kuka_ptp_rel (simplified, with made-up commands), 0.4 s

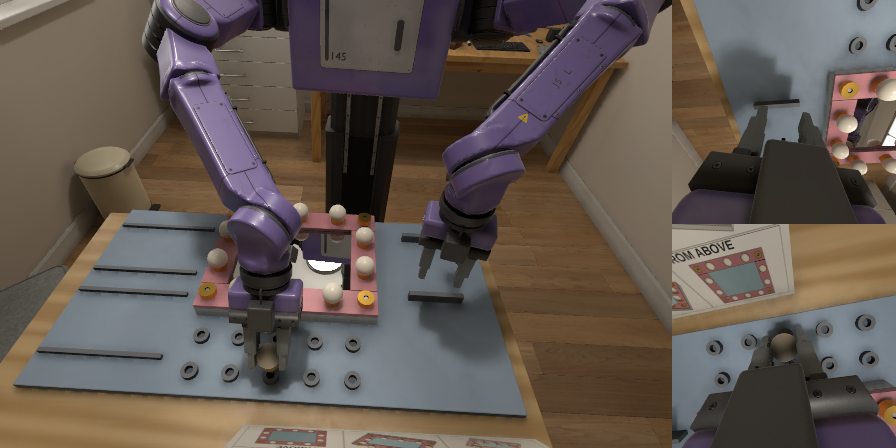R joints 96 11 52 61 -71 -52 63, 690 -96 884, 41 3 -91, 6 -100 0, 34. L joints 118 24 43 89 -40 -70 53, 548 157 949, 0 0 -100, -20 -98 0, 45. Torso joints 790. Base. Camera 920 18 1398, -71 -6 -70, -11 99 3

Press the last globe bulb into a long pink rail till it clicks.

R: PTP_REL {A1 10.94, A2 5.92, A3 -4.85, A4 24.31, A5 -9.44, A6 0.71, A7 18.42}
R: GRIP(26.1)
L: PTP_REL {A1 0.06, A2 0.06, A3 0.08, A4 -0.17, A5 0.24, A6 -0.27, A7 -0.13}
SET_torso({t1 -1.9})
